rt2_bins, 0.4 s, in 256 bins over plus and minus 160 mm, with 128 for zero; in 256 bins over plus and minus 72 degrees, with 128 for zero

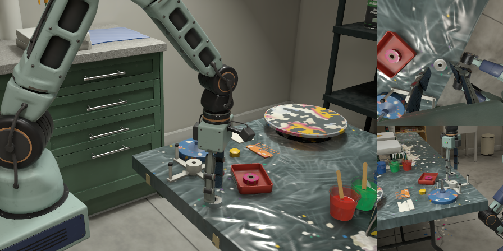R 413 -157 49, 0 0 -100, -89 -46 0, 60. Camera -219 -735 592, 63 67 -40, 73 -68 1

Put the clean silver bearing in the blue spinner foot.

0 128 128 125 128 128 128 144
